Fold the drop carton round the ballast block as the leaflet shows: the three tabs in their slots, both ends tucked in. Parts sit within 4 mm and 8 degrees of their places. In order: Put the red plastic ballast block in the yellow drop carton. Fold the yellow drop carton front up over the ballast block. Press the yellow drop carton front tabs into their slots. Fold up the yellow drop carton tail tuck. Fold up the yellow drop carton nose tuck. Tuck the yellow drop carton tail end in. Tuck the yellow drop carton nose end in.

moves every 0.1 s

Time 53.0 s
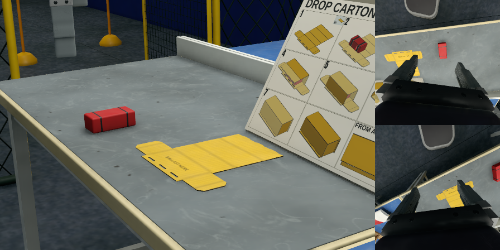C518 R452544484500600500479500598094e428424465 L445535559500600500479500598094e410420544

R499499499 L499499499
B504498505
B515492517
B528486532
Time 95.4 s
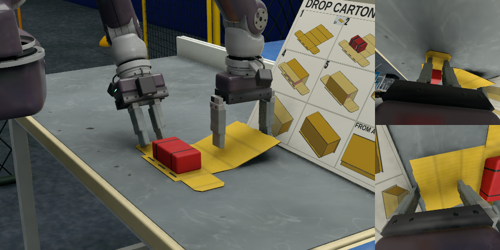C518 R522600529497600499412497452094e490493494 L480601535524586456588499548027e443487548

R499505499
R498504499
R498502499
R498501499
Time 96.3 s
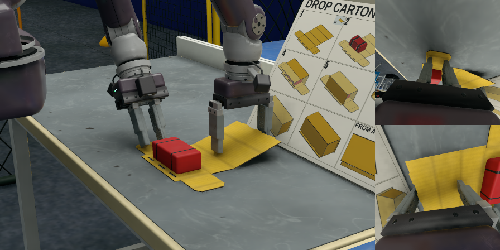C518 R521602529497600499412497452094e490494494 L480601535524586456588499548027e443487548

R497501498
R497496498
R497491499
R495488498
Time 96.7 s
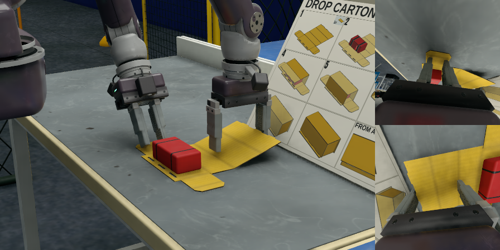C518 R520600529497600499412497452094e489492494 L480601535524586456588499548027e443487548

R495485497
R494485496
R493485496
R492485495
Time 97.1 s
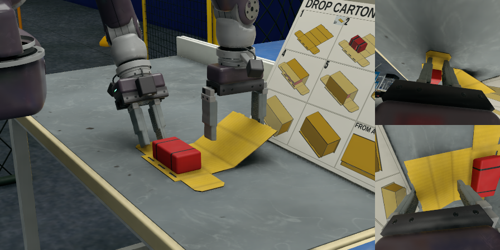C518 R518594527497600499412497452094e488485493 L480601535524586456588499547027e443487548

R491484494
R489483493
R488483493
R486483493
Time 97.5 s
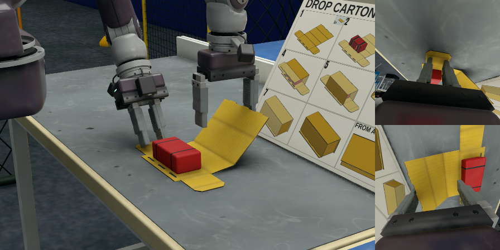C518 R514587525498600499412498452094e485477491 L480601535524586456588499547027e443487548

R484484492
R483485491
R483486491
R483487491
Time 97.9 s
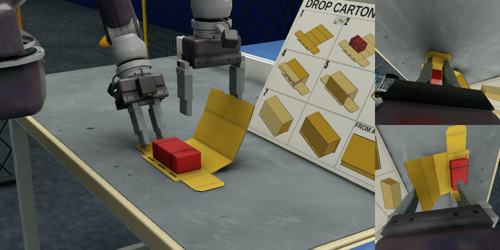C518 R507580521498600499412498452094e480469488 L480601535524586456588499547027e443487548

R483488491
R483489491
R482491490
R483492490
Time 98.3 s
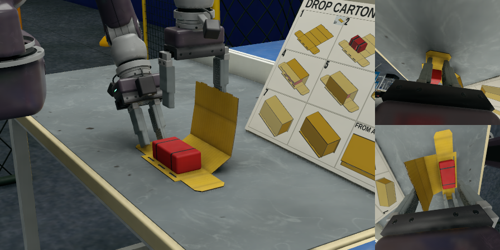C518 R500576518498600499412497452094e475462485 L480601535524586456588499547027e443487548

R484493491
R485494491
R484495492
R484496491
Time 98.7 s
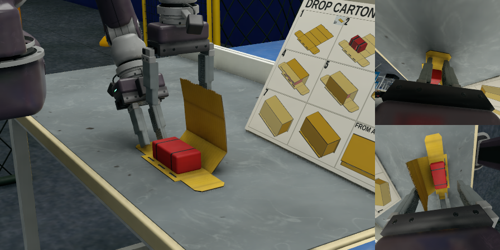C518 R492573513498600499412497452094e471458483 L480601535524586456588499547027e443487548

R484497491
R483499491
R483500490
R484501491
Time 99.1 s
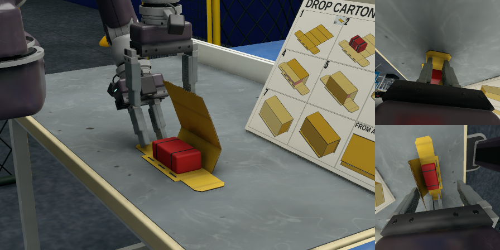C518 R485572509498600499412497452094e467455481 L480601535524586456588499547027e443488548

R485502492
R485504492
R486504493
R487505493
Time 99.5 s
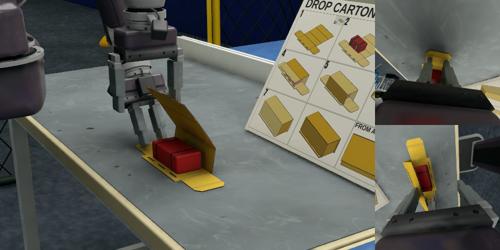C518 R479574506497600499412497452094e465454481 L480601535524586456588499547027e443488548

R488506494
R489507494
R491507495
R494504496
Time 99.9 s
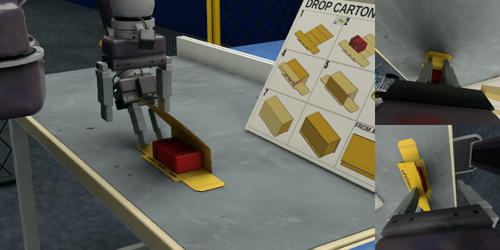C518 R475577504497600499412497452094e463455482 L480601535524586456588499547027e443488548

hold
hold
hold
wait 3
R500500501
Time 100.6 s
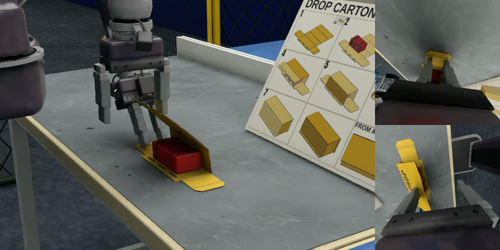C518 R474577503497600499412497452094e463455482 L480601535524586456588499547027e443488548

hold
hold
hold
R499502499
R499505499
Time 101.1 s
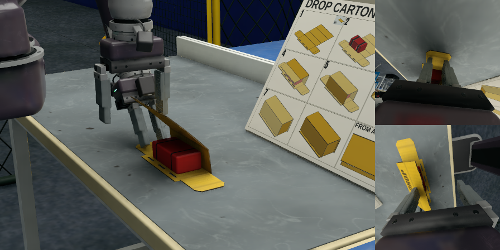C518 R474578503497600499412497452094e463455482 L480601535524586456588499547027e443488548

R499508499
R499509499
R499510499
R499511499
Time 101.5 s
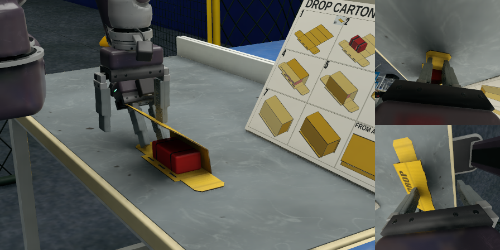C518 R474581503497600499412497452094e465458485 L480601535524586456588499547027e443487548

R499511499
R500511500
R502510500
R503509500
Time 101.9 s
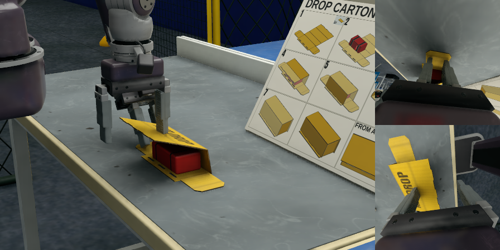C518 R474587503497600499412497452094e466462487 L480601535524586456588499548027e443488548

R503509500
R502509501
R502508501
R501507501
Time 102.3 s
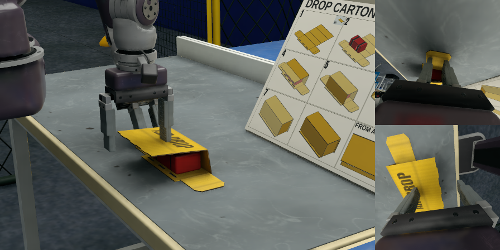C518 R475590504497600499412497452094e468466489 L480601535524586456588499548027e443487548

R501506501
R501505501
R501504501
hold
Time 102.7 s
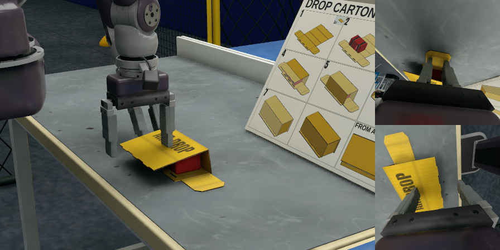C518 R476593504497600499412497452094e469468490 L480601535524587456588499548027e443487548

hold
hold
hold
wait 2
R504500503501501499484
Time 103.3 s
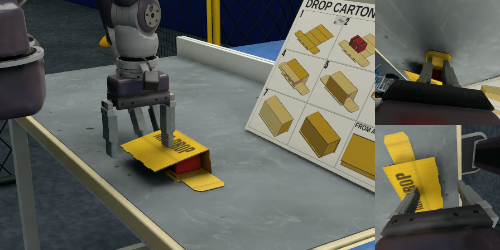C518 R476593504497600499412497452094e469468490 L480601535524586456588499548027e443487548

R508500506501502498464
R510500507
R512499507501500499482
R513499506
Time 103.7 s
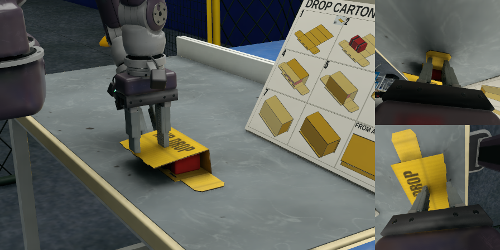C518 R480593507499600500411499454044e470469490 L480601535524586456588499548027e443487548

R512498505500500500500
R507496504
R501495502
R499494501
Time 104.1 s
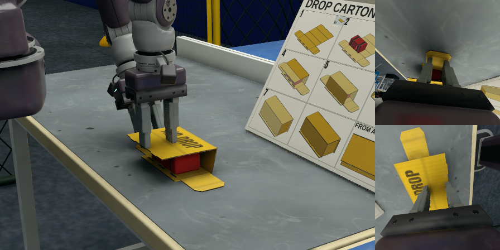C518 R483591509499600500411499454040e471468490 L480601535524586456588499548027e443487548

R500493500500500500514
R503494501
R506497502500500500524
R509499504
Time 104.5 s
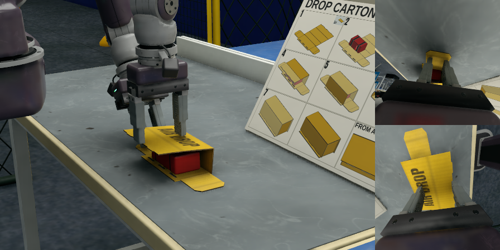C518 R485589510499600500411499454072e471467489 L480601535524586456588499548027e443488548

R510500504500500500522
R511500505
R512501505
R508502503
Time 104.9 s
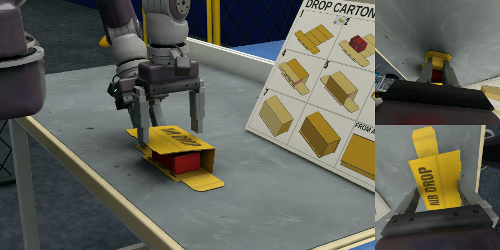C518 R490590512499600499411499454094e474468489 L480601535524586456588499548027e443487548

R502503501
R499505500
R499506500
R500506500
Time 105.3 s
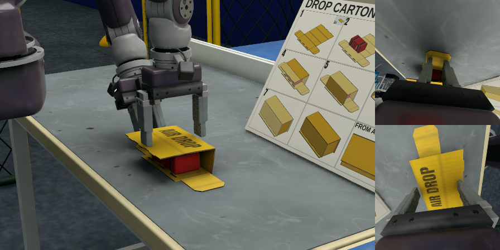C518 R490591513499600499411499454094e475470490 L480601535524586456588499548027e443487548

R500506500501500499496
R499506499
R497506499500500500496
R497505499
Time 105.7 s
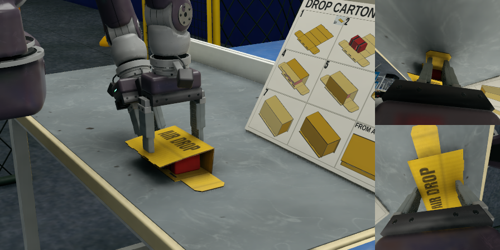C518 R490595513499600500411499454086e475473491 L480601535524586456588499548027e443487548

R498505498500500500496
R498505498
R498505498
R498505499
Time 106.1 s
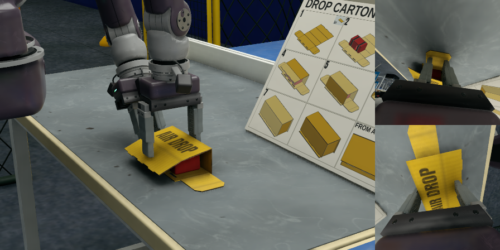C518 R489597512499600500411499454082e476474492 L480601535524586456588499548027e443487548

R499505499
hold
hold
hold
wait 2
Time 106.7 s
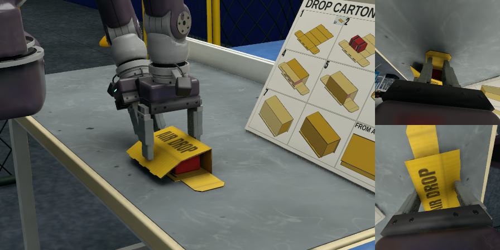C518 R489598512499600500411499454082e476475492 L480601535524586456588499548027e443488548

R499502499500500499496
R500504499500500499493
R500505499
R500504499500500500495
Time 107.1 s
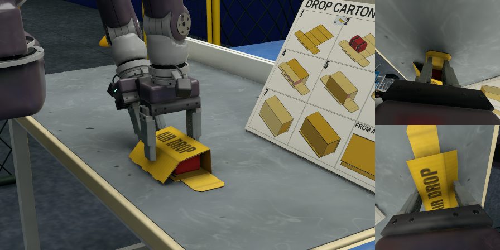C518 R489598513500600500411500454076e476476493 L480601535524586456588499548027e443487548

R500503500
R500503500500500500494
R501501500
R502500500
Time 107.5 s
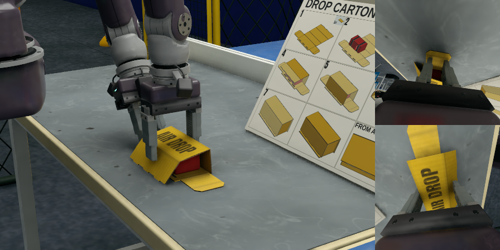C518 R490598513499600500411499454073e476476493 L480601535524587456588499548027e443488548

R501499500
R501498500501500499493
R501496500
R502495501
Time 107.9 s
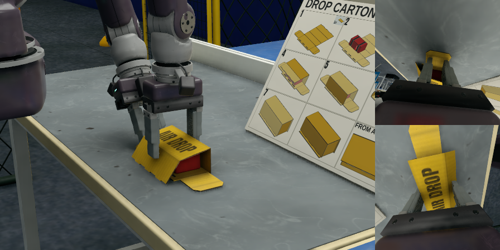C518 R490597513498600499411498454069e476475492 L480601535524586456588499547027e443487548

R502495500 L500503499
R501495500
hold
hold
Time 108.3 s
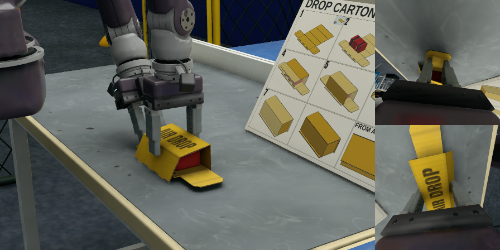C518 R490596513498600499411498454067e476474492 L480601535524586456588500548027e443487548

hold
R500500499
R500502499501500499505
R499503498
R499503498 L500502499500500500500
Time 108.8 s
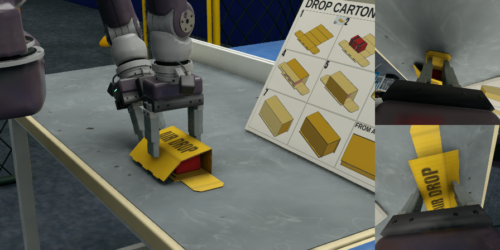C518 R490597513499600500411499454072e476475492 L480601535524587456588500548027e443487548

R498504498
R498505498500500499507 L500503499
R497506498
R497505499500500500505
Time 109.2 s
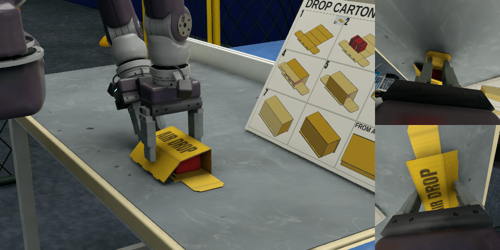C518 R489599512500600500411500454084e476476493 L480601535524586456588500548027e443488548

R497506498
R498505499
R498504499
hold
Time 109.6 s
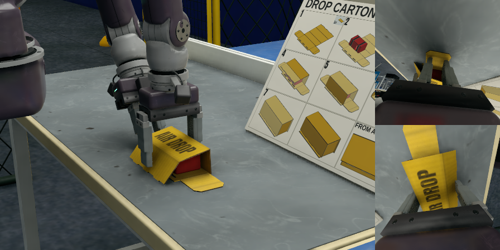C518 R489601512499600500411499454085e476477493 L480601535524586456588500548027e443488548

R499501499
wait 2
R499500499500500500496
R500500500
hold
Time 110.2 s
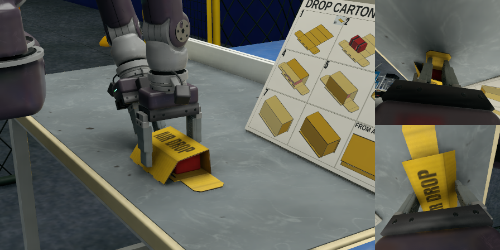C518 R488601512499600500411499454083e476478493 L480601535524586456588500548027e443488548

hold
R501500500501499499494
hold
R502501500500500500494
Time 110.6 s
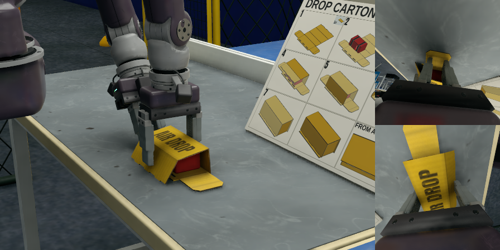C518 R489600512498600500411498454080e477477493 L480601535524586456588500547027e443488548

R502501501499500501500
R502501501499499501493
R503500501499499502500 L500503499
R503501501498499502493
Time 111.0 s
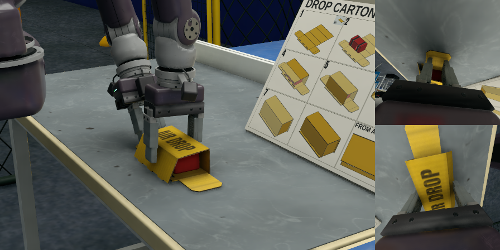C518 R489600513492600497411491455073e478479493 L480601535524586456588500547027e443488548

R504500501498499502500
R503501501499499502493
R503500501500499501500
R503501501500499499493
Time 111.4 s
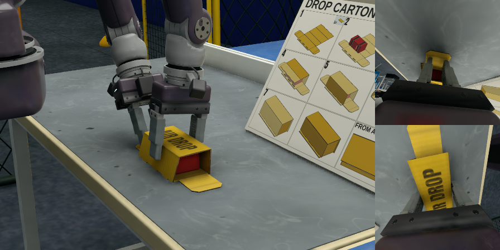C518 R490600513486599493412484455067e480480493 L480601535524586456588500548027e443488548

R504501501
hold
hold
hold
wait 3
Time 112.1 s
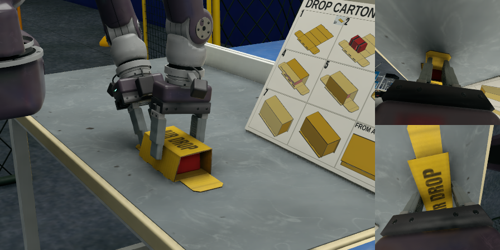C518 R491600513486599493412484454067e481480493 L480601535524586456588500548027e443488548

R501500500501500499514
R500500500500501500500
R499500499500501500487
R499499499500500501500
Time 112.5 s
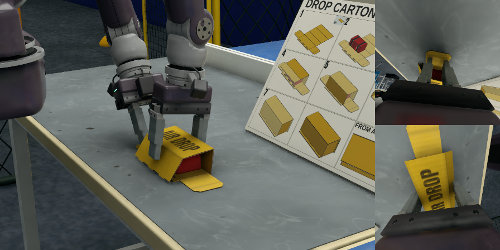C518 R490600513485599493412483455070e481480493 L480601535524586456588500548027e443487548

R500499500499500502500
R501499500498500503500
R501499500498500503500
R500499500499500504500
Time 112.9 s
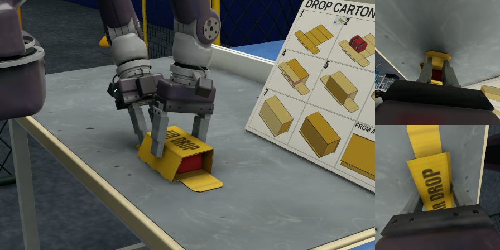C518 R491599513481598490413478456068e482482493 L480601535524586456588500548027e443488548

R500499500499500504500
R501499500499500503500
R500499500499500501500
hold
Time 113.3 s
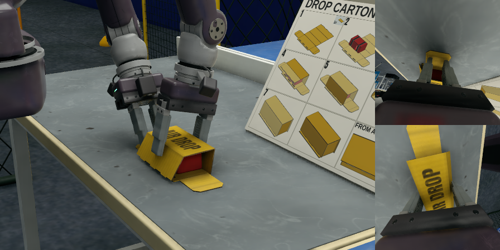C518 R491599513476596488414473456068e483483494 L480601535524586456588500548027e443487548

hold
hold
hold
R501498500502500496503
R501496500504499492500
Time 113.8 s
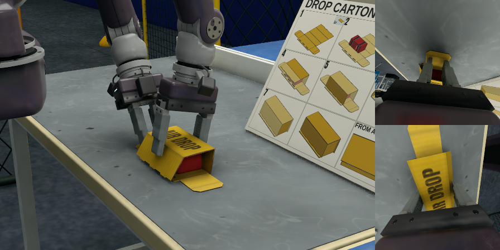C518 R491599514479597489414476456069e482482493 L480601535524586456588500548027e443487548

R500495500505499491500
R500495499505500490500
R500494499505500489500
R500495499505500489500
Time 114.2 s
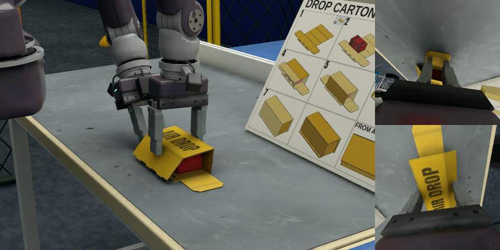C518 R491597514496600498411495454071e478476492 L480601535524586456588500548027e443488548

R500496498504500490500
R499496499504500492496
R497497500
R498498499
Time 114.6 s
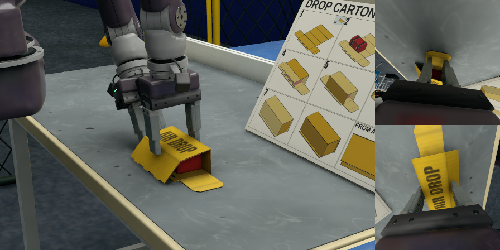C518 R491595513505600503411505454067e474473491 L480601535524586456588500548027e443488548

hold
hold
hold
hold
hold
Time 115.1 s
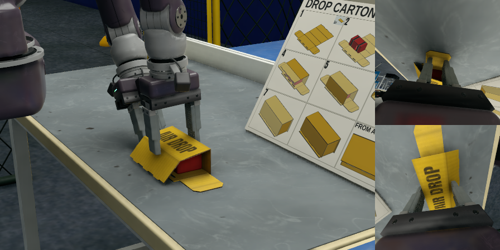C518 R491595513504600503411505454067e474473491 L480601535524586456588500548027e443488548

R498500499500500498507
R496500499501500497514
R496502499502500496500
R497504498502500496506
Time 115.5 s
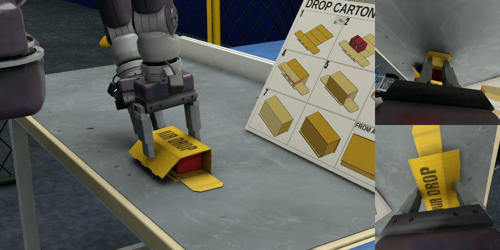C518 R489596513509599504412510454087e472473491 L480601535524586456588500548027e443488548

R496504498502500496500
R496504498503500496504
R496504498502500496500
R497504499501500497497
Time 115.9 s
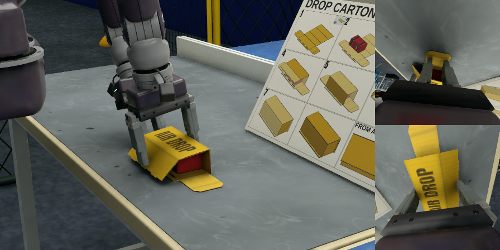C518 R488598512515599508412517455091e467476486 L480601535524586456588500548027e443488548

R499503500
R501501500500500500497
R502500500
R502500500500500501497
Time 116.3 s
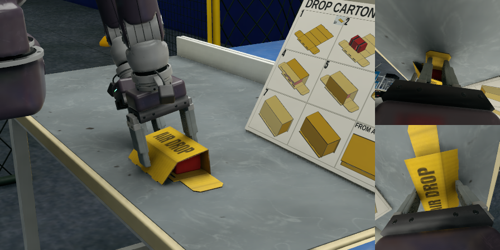C518 R488598512515599508412517455084e466477486 L480601535524586456588500548027e443488548

R502500500
R503500501500500500497
R503500501499500500500
R504500501500500500500
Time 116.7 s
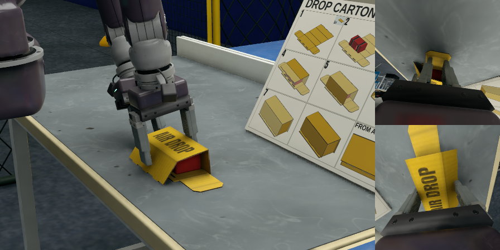C518 R489598513513599506412514455082e468476488 L480601535524586456588500548027e443488548

R504500501500500501497
R504500501
R504501501500500500497
hold
